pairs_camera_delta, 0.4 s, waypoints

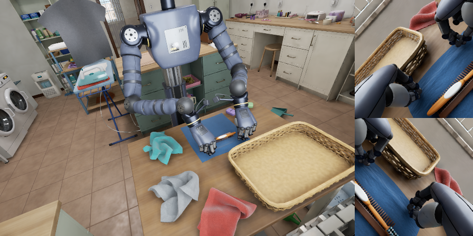R 134 141 724, 15 79 59, 58 41 -70, 0, tips 16 48 121, 23 55 124, 6 53 123, -10 42 56, -22 42 51. L 288 86 757, 16 79 59, -9 -59 80, 0, tips 15 -44 125, 24 -50 125, 7 -50 126, -10 -41 64, -22 -39 58. Base. Camera 584, -15 -79 -59

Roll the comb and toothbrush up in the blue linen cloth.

R: position x=-7 y=-21 z=-2 rotation rx=-0.1 ry=-0.2 rz=-0.2 thumb thumb_x=-1 thumb_y=-5 thumb_z=+4 index index_x=+0 index_y=-4 index_z=+1 middle middle_x=+0 middle_y=-1 middle_z=+3 ring ring_x=+0 ring_y=-2 ring_z=+10 little little_x=+1 little_y=-3 little_z=+9 | L: position x=-6 y=-20 z=-2 rotation rx=+0.2 ry=+0.2 rz=+0.2 thumb thumb_x=+1 thumb_y=-12 thumb_z=-5 index index_x=-3 index_y=+6 index_z=-3 middle middle_x=-1 middle_y=+6 middle_z=-3 ring ring_x=-1 ring_y=+0 ring_z=-4 little little_x=+1 little_y=+0 little_z=-3 | base forward=+0 left=+0 turn_left=+0.0
